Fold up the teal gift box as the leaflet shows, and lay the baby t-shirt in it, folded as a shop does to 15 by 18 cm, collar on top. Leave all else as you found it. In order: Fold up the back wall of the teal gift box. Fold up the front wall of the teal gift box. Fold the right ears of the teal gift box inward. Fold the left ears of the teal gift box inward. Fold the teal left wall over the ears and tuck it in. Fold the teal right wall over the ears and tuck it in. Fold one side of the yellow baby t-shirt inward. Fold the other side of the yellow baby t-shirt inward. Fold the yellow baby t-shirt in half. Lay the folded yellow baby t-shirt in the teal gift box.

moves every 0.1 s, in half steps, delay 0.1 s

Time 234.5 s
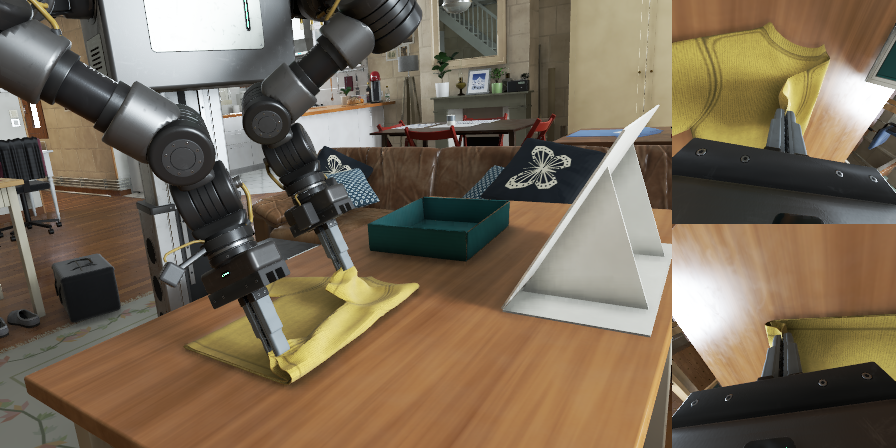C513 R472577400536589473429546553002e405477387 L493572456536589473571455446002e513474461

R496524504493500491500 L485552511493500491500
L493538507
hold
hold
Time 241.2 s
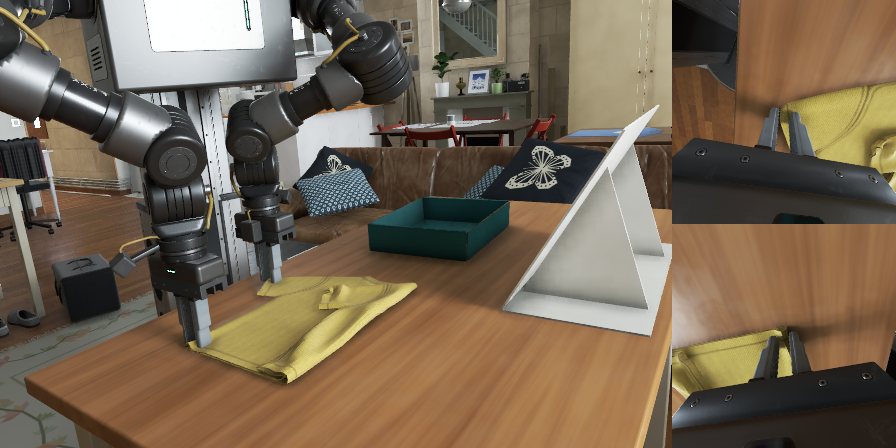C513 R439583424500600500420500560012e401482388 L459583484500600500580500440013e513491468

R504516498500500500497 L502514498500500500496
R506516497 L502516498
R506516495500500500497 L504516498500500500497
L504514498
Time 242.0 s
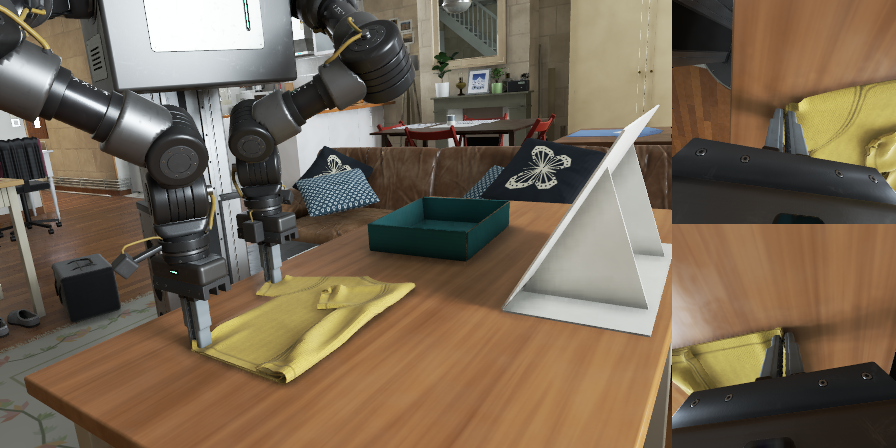C513 R440583423500600500420500560006e402482388 L460583483500600500580500440005e514491469

L502514500500500500495
hold
R500516500
hold
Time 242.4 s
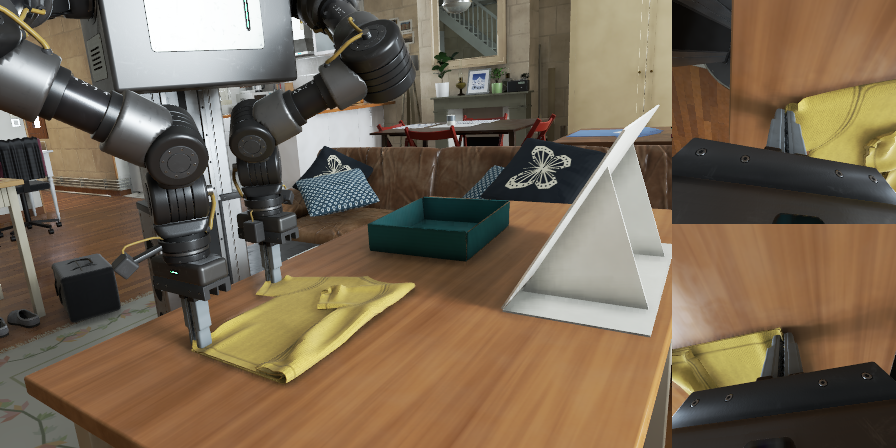C513 R440583423500600500420500560004e402482388 L460583483500600500580500440002e514491469

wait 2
R502510500502500504500 L506496495502500504500
R504504498505500508500 L511476491505500508500
R508498495507500509500e522480498 L517466486507500509500
R510498495507500509500 L521468486507500509500
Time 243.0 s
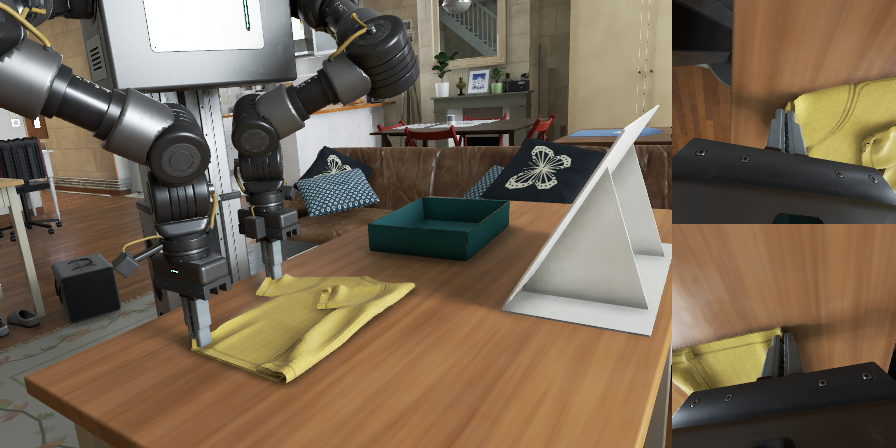C513 R441582423497600502420497560004e404480388 L461578482497600502580503440002e519486468

R510498495505500508500 L527472483507500509500
R508498495505500508500 L528472481507500509500
R509498493507500507500 L532474479507500509500
R509500491507500507500 L534478477507500509500e551456513
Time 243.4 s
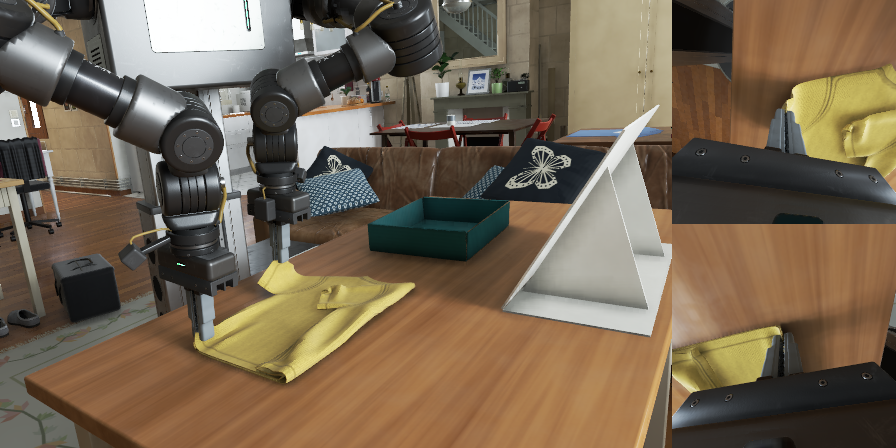C513 R442579422492600506420490560004e407477388 L466570478491599507580511441002e530479470

R508506495505500506500 L524490482
hold
R500512500
hold
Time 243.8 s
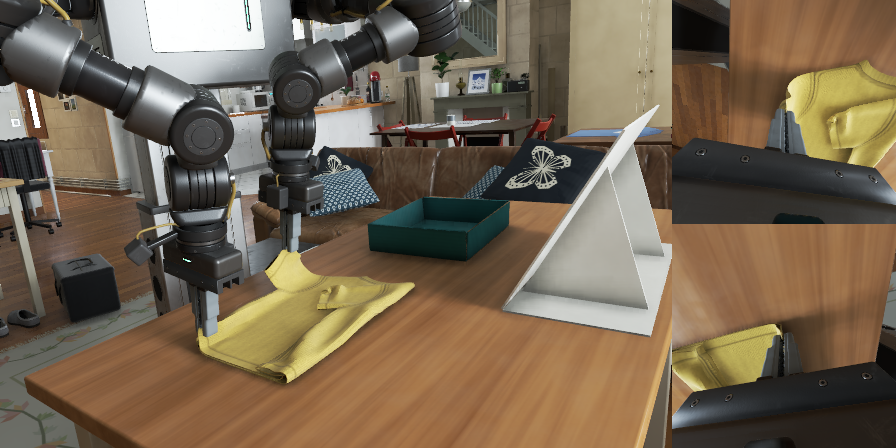C513 R444577421489599508421486559004e409476388 L470566475488599509579515441002e534474471

hold
hold
hold
L502516502
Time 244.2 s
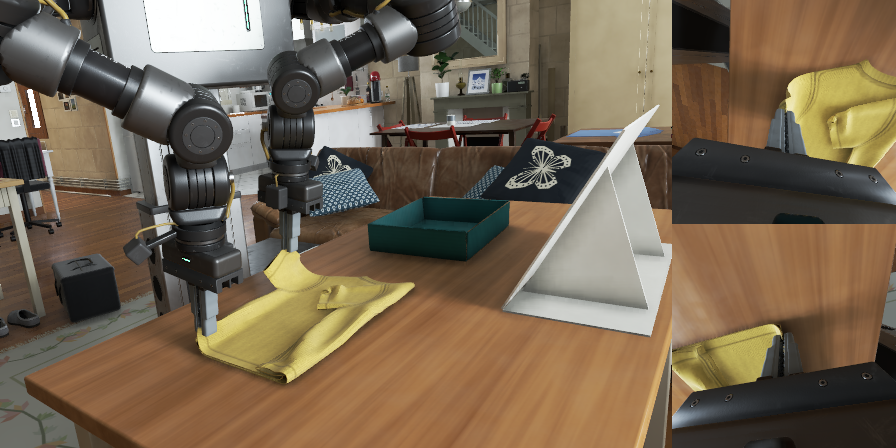C513 R444577421489599508421487559004e408476388 L470566475488599509579515441002e534475471

L502516502
hold
hold
hold
hold
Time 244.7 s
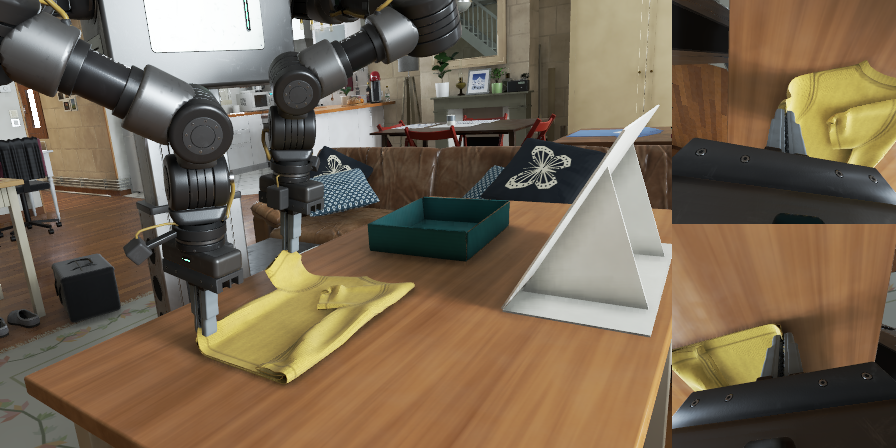C513 R444577421489599508421487559004e408476388 L470566476488599509579515441002e534475471

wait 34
R504510498502500504500 L515502487502500504500
R509506493505500508500 L532490475505500508500
R515504489505500510500 L545486466507500509500
R517504488505500510500 L547490467507500509500
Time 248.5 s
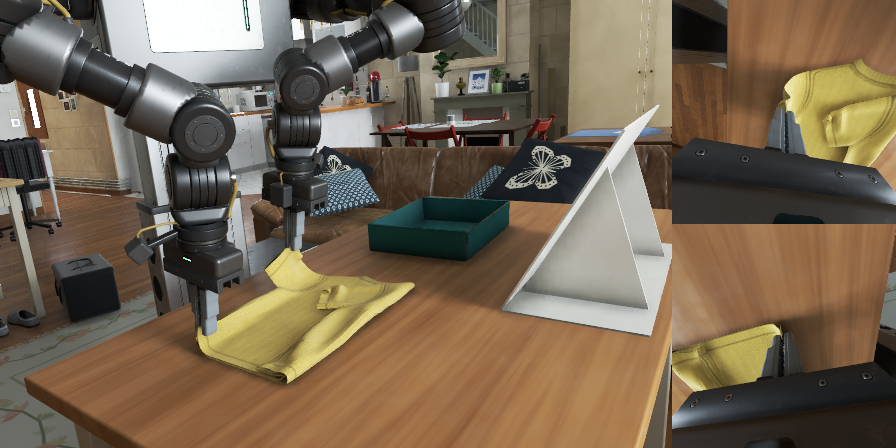C513 R444576420486599510421483559004e411475389 L474563472485598511579518441002e540471474

R515504491507500507500 L549494465507500509500
R515506491507500507500 L549498463507500509500
R515510491507500507500 L549506463507500509500
R517512488505500510500 L549514465505500510500
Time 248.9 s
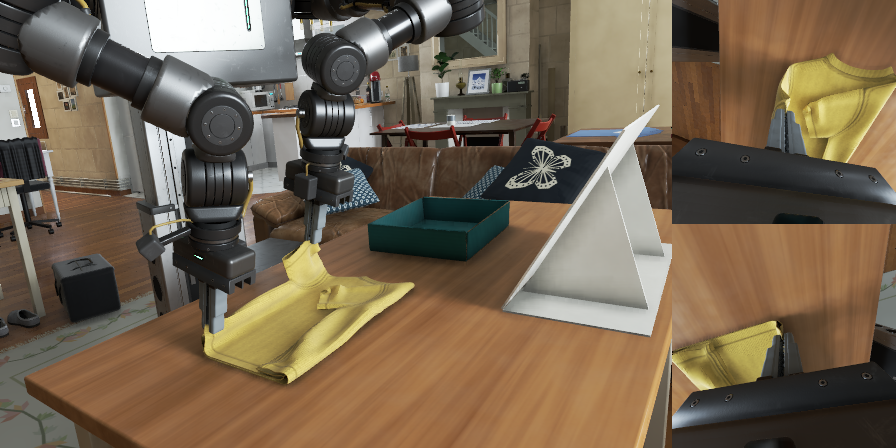C513 R447575418481597514422476558004e415474390 L483560466479597516577526442002e547467478

R517514488505500510500 L549520467505500510500
R515516491507500509500 L549526469507500507500e511494509
R513518491507500507500 L547528469507500507500e504496504
R511520489507500507500 L543532470507500507500e500502502
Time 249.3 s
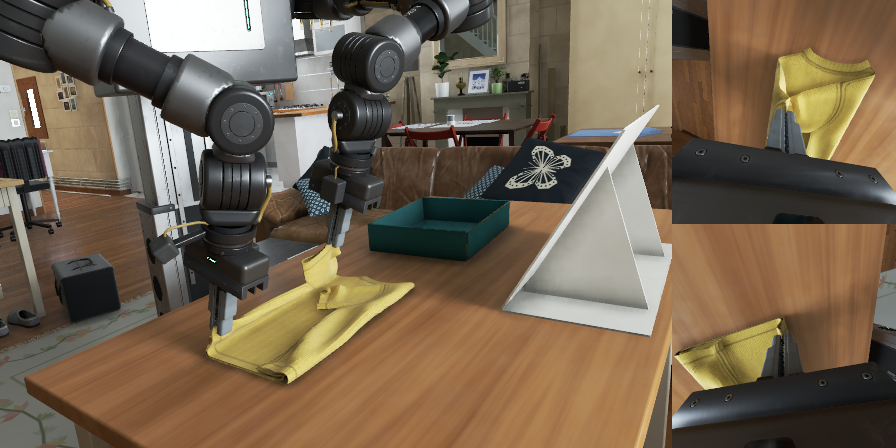C513 R451575416475595518424469557004e421474392 L493561459474594520576533444002e550466480

R513522489505500508500 L539536470505500510500e496508496
R513522491505500510500 L538540472505500510500e491512495
R511522493505500510500 L536542475505500508500
R509520493507500509500 L534544479507500507500
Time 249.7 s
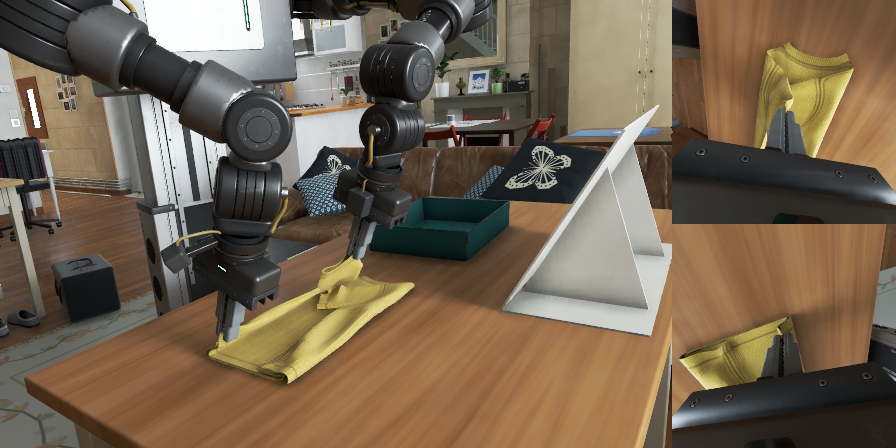C513 R453576413470593522426463556004e427476396 L500566453468592524573540445002e549468480

R507522493507500507500 L528548479507500507500
R508522495507500507500 L522550482507500509500
R506524495505500510500 L519552484507500509500
R506524497505500510500 L515550489507500507500
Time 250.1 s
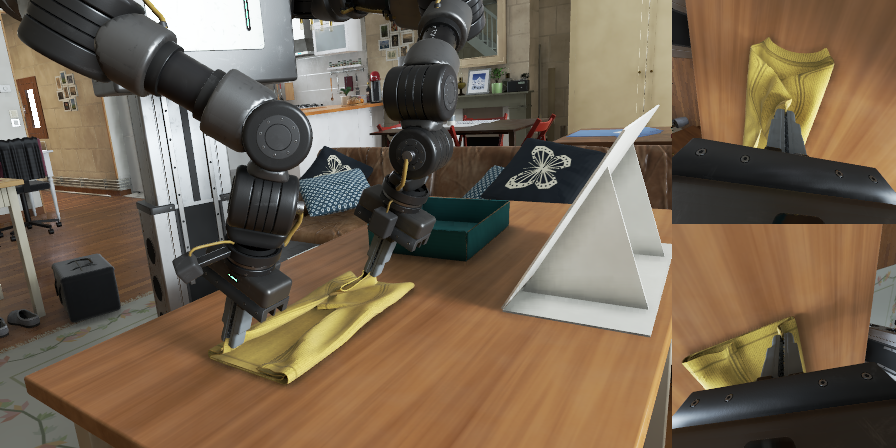C513 R455578412465590526428457554004e433478401 L505572449463588528571547447002e543473477

L509538493
L504524498500500502500
hold
hold
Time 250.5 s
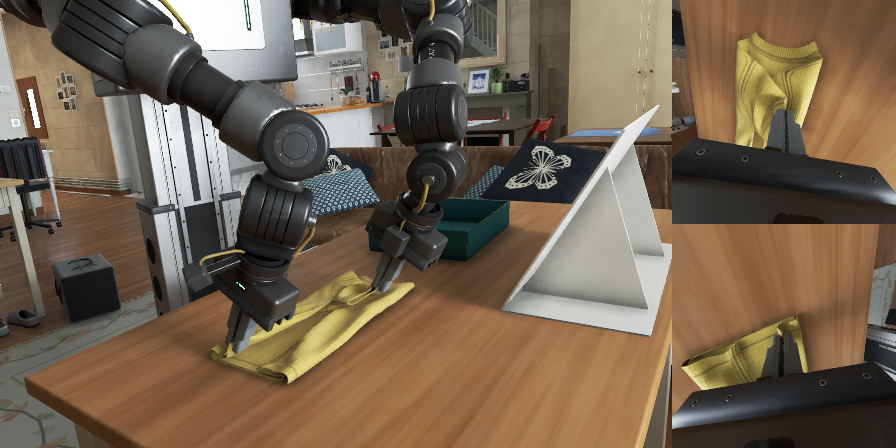C513 R455579412462588528429453553004e436479404 L507576448460587530569550448002e540476475

hold
hold
hold
hold
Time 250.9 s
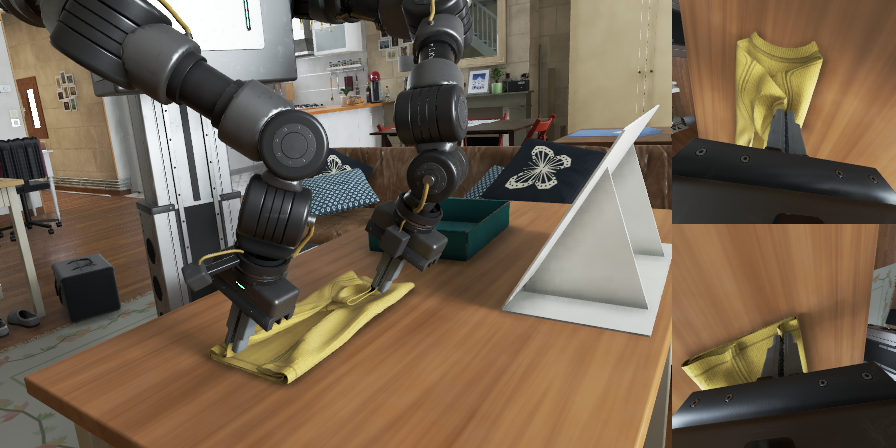C513 R455579412463588528429453553004e436479404 L507576448460587530569550448002e540476475

hold
R500516500 L498516500
R500518500 L500522500
R500520500 L500526500
R500520500500500500515 L500526500500500500514
R498516502500500500507 L496520502500500500509
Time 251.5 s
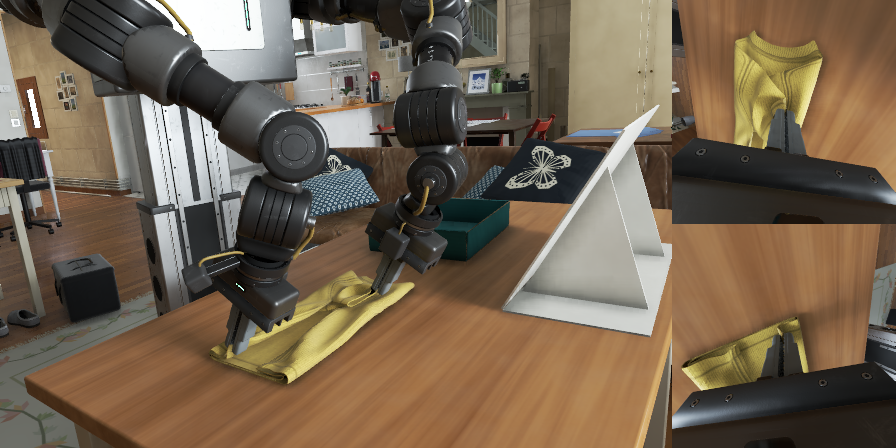C513 R455580412463588528429453553004e436480405 L507578448460587530569550448002e539477475

R494512505500500500518 L494514505500500500520
R492510505 L494510505
L496510502
R506508495498500496500 L506508495498500496500
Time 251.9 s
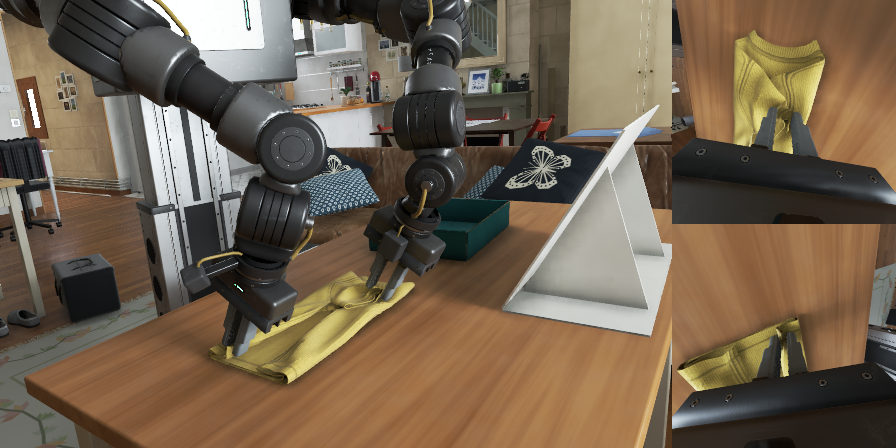C513 R454580412463588528429453553018e435480404 L506578449460587530569550448022e539477475

R515504489495500492500 L515504489495500492500
R523496484491500487500 L521496484491500487500
R521490486488498483504 L519488484486500483504
R513478491488490481500 L511478489484508483500
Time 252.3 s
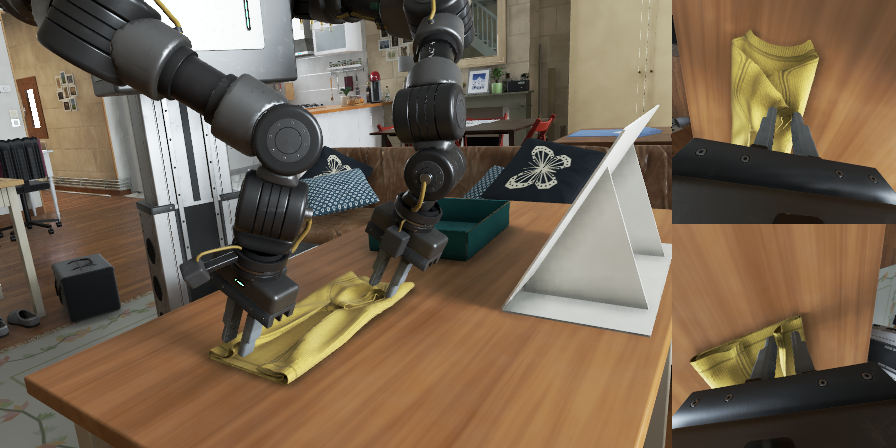C513 R457577410468592524427460555025e432476400 L509576446465590526572544446022e542473476

R506470497492482481503 L506472495485518485507
R500468502492476483500 L502470496485524487500
R497468506494476482503 L502470496485526487503
R495468511495474484500e469454473 L499470492485526487500e505448493
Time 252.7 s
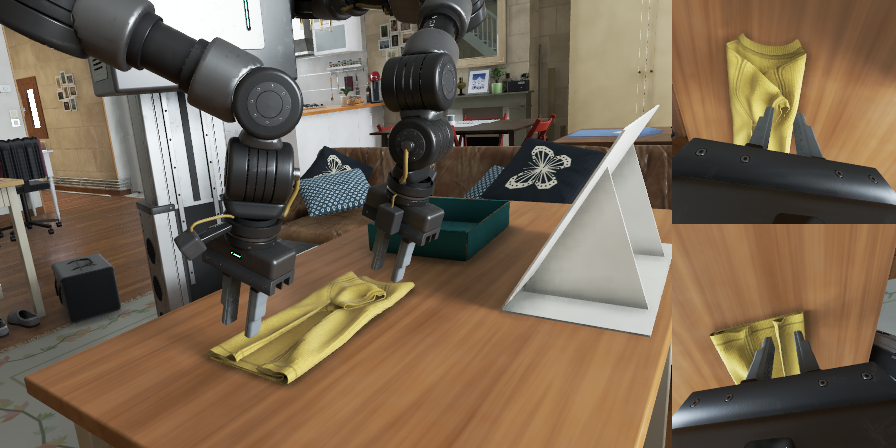C513 R458569410477596515416473547032e424468393 L510568445477595519569530434032e546465477

R493470511495474484504 L495470492485526487504
R491470513492474483500 L489470491485526487500
R490472517494476482503 L487472491485526487503
R488476521494476482500 L485474489485526487500
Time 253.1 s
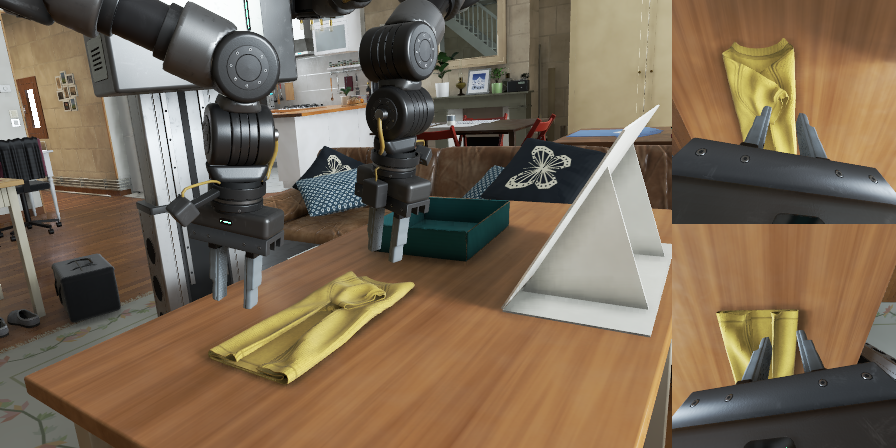C513 R457561412487599507407485533039e418460388 L509559443488599512558517420039e546455475

R486478523495474484503 L483476488485526487503
R484480528495474484500 L481478486485526487500
R486484525495476484500 L481480486487524489500
R490496519495484490500 L487492491491514493500
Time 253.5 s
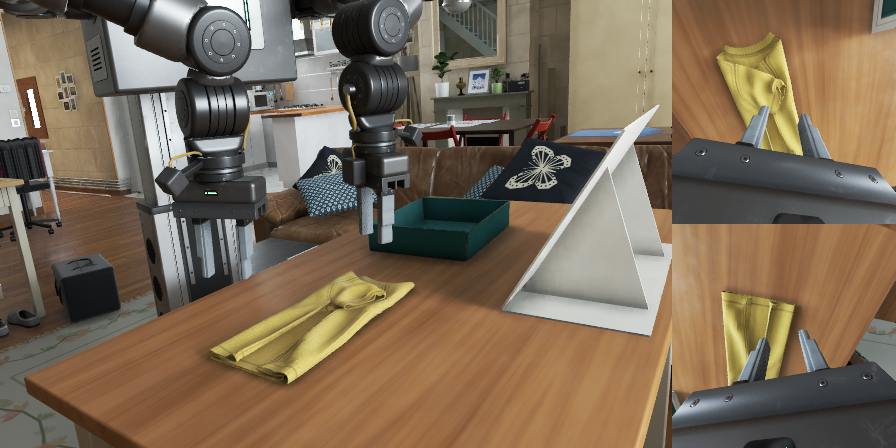C513 R454553417497600501401497517042e413456385 L506552441498600503544504410042e543449473

hold
hold
R502514500502500500500
L500514500
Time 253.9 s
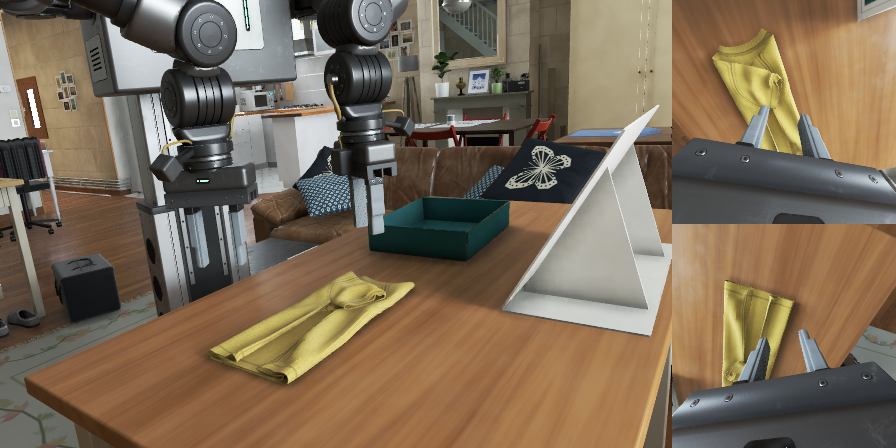C513 R453552418500600499401500512042e412455385 L504550440500600500540500408042e543448472

hold
hold
hold
B500500499
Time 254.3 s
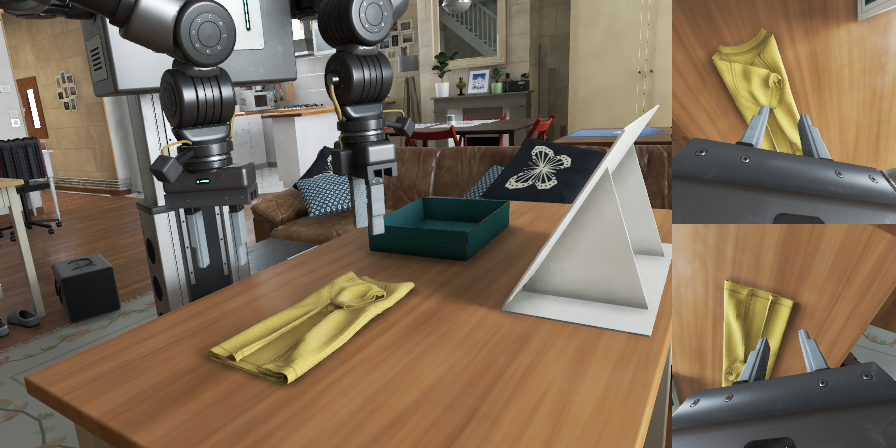C513 R453552418500600500401500512042e412455385 L504550440500600500540500408042e543448472

B500500491
B500500476
L498514498500502500500 B500500458
R494514499 B500501444
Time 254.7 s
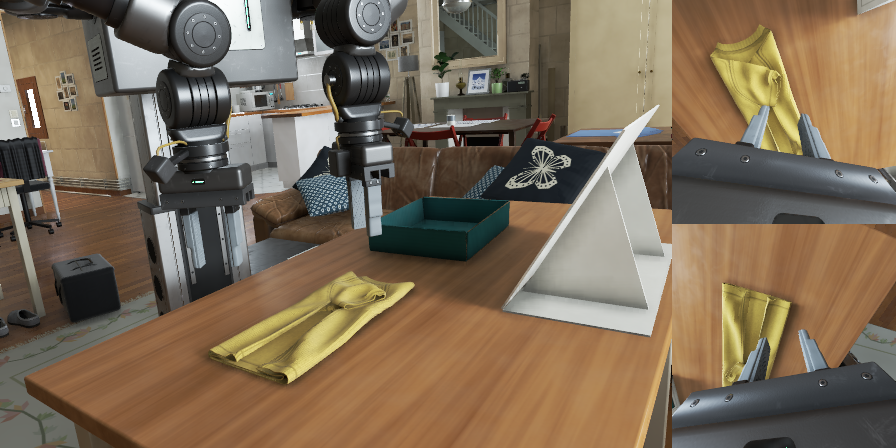C513 R449552417500600500401500516042e403455386 L501550436500600500536500407042e539448465

L494514497 B500501435
B500501432
B501501434
B501501442
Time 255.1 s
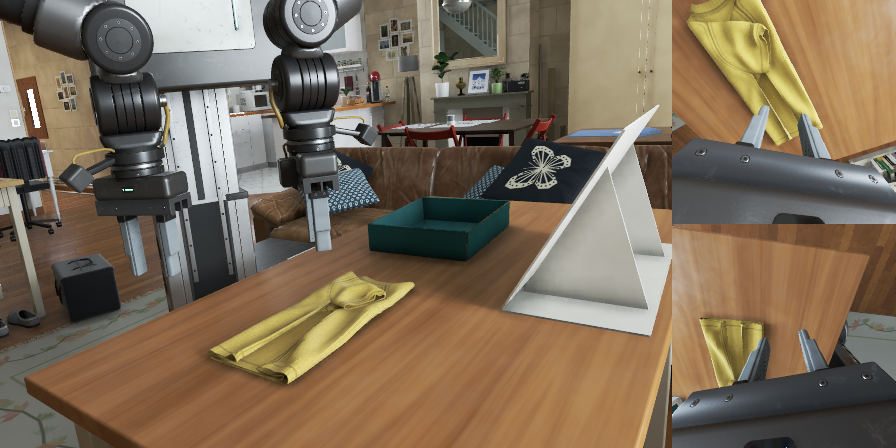C513 R426552414500600500406500535042e375455393 L481550423500600500516500401042e524448443

B501501453
B501501467
L504512502 B501501485
R506512503 L507512505
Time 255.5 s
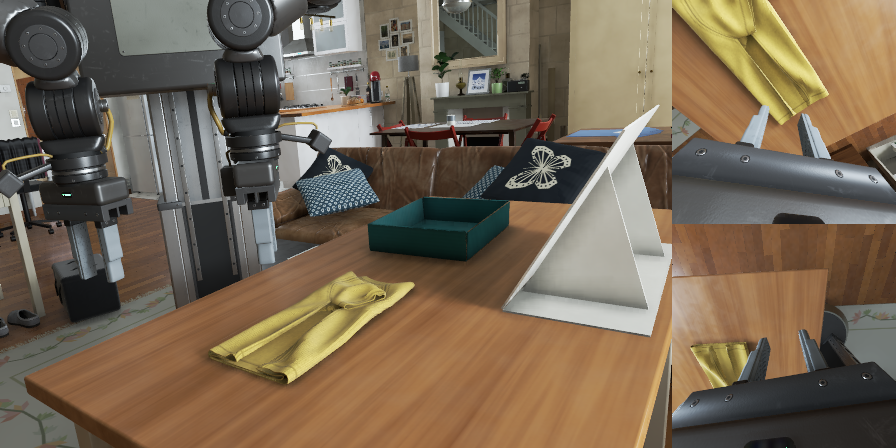C513 R412553414501600500411501546042e362457398 L467551416500600500504500400042e515449433

hold
hold
hold
hold
